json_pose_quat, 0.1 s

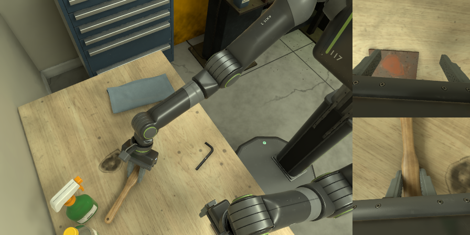R 752 -151 27, 41 28 -87, 56 -83 0, 29. L 642 141 171, 16 -5 -99, 0 -100 5, 110. Camera 773 162 892, -25 -44 -86, -87 49 0
{"right": {"position": [0.752, -0.151, 0.027], "rotation": [0.078, -0.924, -0.282, -0.247], "gripper": 0.029}, "left": {"position": [0.642, 0.141, 0.171], "rotation": [0.023, 0.996, 0.000, 0.082], "gripper": 0.110}}

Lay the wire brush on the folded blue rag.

{"right": {"position": [0.748, -0.152, 0.045], "rotation": [0.077, -0.924, -0.282, -0.248], "gripper": 0.000}}
